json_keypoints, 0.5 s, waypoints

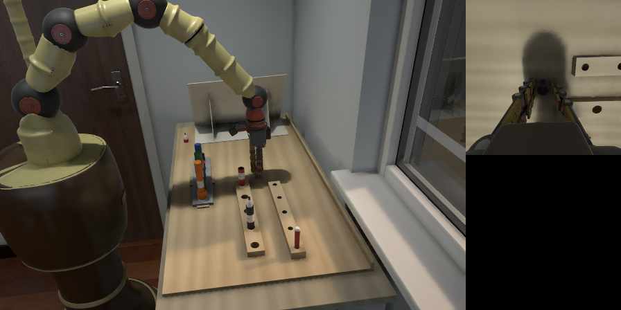R 683 48 45, 0 0 -100, 0 -100 0, 38. Base. Camera 526 -1025 732, 6 87 -49, 99 -10 -7
{"arm": {"points": [682.6, 48.2, 165.3, 683.1, 77.3, 45.3, 683.2, 19.1, 45.3]}, "base": [0.0, 0.0, 0.000]}

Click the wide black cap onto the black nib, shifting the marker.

{"arm": {"points": [684.4, 48.1, 164.8, 684.2, 65.4, 44.8, 684.2, 31.3, 44.7]}, "base": [0.5, -0.3, 0.001]}
